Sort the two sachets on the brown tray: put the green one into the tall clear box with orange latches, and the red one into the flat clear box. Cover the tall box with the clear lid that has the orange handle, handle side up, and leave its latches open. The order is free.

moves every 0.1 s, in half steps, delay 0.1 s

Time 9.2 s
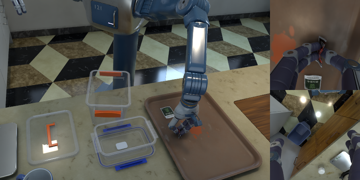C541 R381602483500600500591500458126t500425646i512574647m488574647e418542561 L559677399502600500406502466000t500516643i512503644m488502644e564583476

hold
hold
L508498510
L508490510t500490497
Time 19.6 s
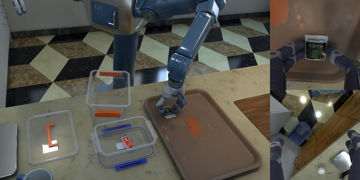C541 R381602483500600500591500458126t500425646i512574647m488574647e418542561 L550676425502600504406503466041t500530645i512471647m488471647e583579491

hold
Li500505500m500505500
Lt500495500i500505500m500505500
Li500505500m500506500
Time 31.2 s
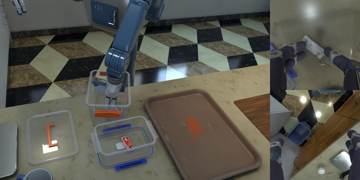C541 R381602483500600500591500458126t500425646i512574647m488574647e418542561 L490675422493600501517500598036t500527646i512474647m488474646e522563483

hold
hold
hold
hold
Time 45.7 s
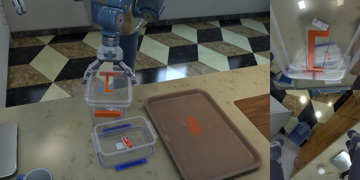C541 R381602483500600500591500458126t500425646i512574647m488574647e418542561 L487643424500597475600501505126t500595632i512410636m488411636e520545506

L502510506t500491506m500507504
L500522508498500498500
L500526508
L500522506
L502518504t500492504m500506503
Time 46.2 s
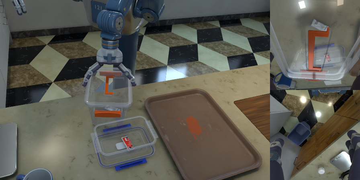C541 R381602483500600500591500458126t500425646i512574647m488574647e418542561 L487647424501597475600500505126t500595632i512409636m488411637e518546506

L504514504t500493504i500507504m500505503
L504514504
L502512502t500491506i500510505m500508504
Lt500488508i500512507m500511506
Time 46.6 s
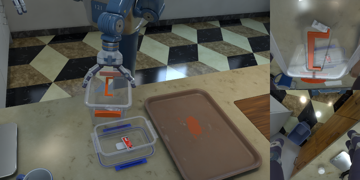C541 R381602484500600500591500458126t500425646i512574647m488574647e418542561 L487649424500597474600502505126t500595631i512408635m488410636e518546505

Lt500487508i500512507
hold
L504504502m500509505
L504498504
L502494504
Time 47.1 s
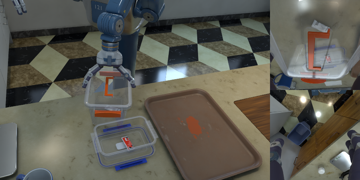C541 R381602483500600500591500458126t500425646i512574647m488574647e418542561 L487648424500597474600501505126t500595632i512409635m488410636e518546505

L502492506t500489507i500511506
L502492508m500508505
Lt500490506i500509505m500507504
L502496504t500491506
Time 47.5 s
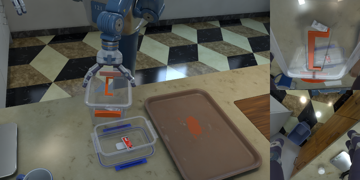C541 R381602483500600500591500458126t500425646i512574647m488574647e418542561 L487648425501597475600501505126t500595632i512409636m488411637e518546506

Lt500492505i500508505m500506503
L502498502498500500500i500507504m500505502
L502502504496498500500t500493505i500506504m500504502
L502506504494498500500t500494504m500503502
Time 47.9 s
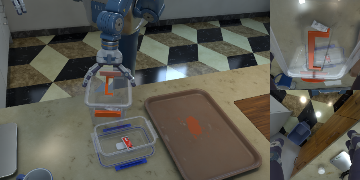C541 R381602483500600500591500458126t500425646i512574647m488574647e418542561 L487648425501597474600501505126t500595632i512409636m488411637e518546506

L502508504m500504502
L502508504m500504502
L502506502t500495503i500506503m500503502
Li500505503
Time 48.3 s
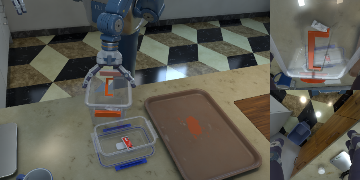C541 R381602483500600500591500458126t500425646i512574647m488574647e418542561 L487649425501596472600501506126t500595632i512409636m488410636e517546506

Lm500503502
Lt500494504i500507504m500504503
Lt500495503i500505503m500504502
Lt500499501i500502501m500501501
Lt500501499i500499499m500499499
Lt500503497i500496498m500496497
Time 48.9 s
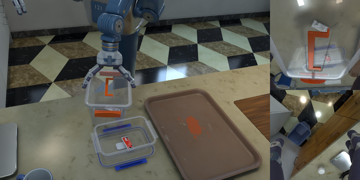C541 R381602483500600500591500458126t500425646i512574647m488574647e418542561 L487650425500596472600501506126t500596631i512408635m488409636e517546506

L502500504t500505495i500494496m500494496
Lt500506494i500489493m500488492
Lt500504496i500492495m500491494
Lt500502499i500496497
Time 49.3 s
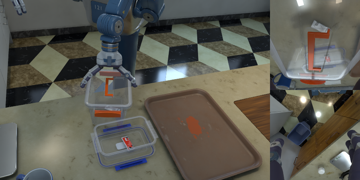C541 R381602483500600500591500458126t500425646i512574647m488574647e418542561 L487650425501596472600501506126t500601626i512399629m488400630e517546506

L502494502m500499499
L502480502
L502460504
L502434508
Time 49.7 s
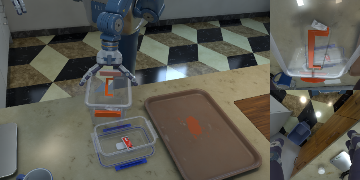C541 R381602483500600500591500458126t500425646i512574647m488574647e418542561 L487648425501596472600501506126t500602626i512399629m488399629e517546507

L504414512
L506402518
L508402520
L508418518502500500500
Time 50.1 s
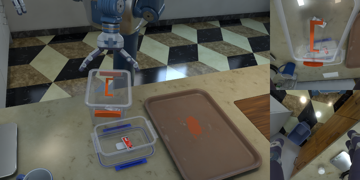C541 R381602483500600500591500458126t500425646i512574647m488574647e418542561 L488630427501596472600501506126t500602626i512399630m488399629e520541514

L506438516
L504466510
hold
hold
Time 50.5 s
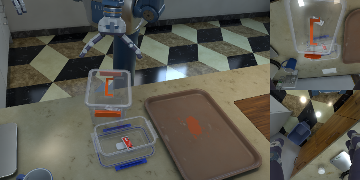C541 R381602483500600500591500458126t500425646i512574647m488574647e418542561 L488620429501596472600501506126t500602626i512399630m488399629e523539520

hold
hold
hold
hold
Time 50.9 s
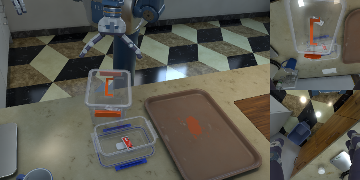C541 R381602483500600500591500458126t500425646i512574647m488574647e418542561 L488620429501596473600501506126t500602626i512399630m488399629e523539520

hold
hold
hold
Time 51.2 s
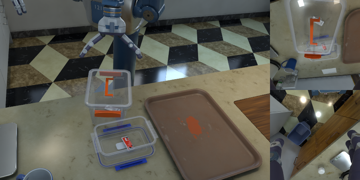C541 R381602483500600500591500458126t500425646i512574647m488574647e418542561 L488620429501596473600501506126t500602626i512399630m488399629e523539520

hold
hold
hold
hold
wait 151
done
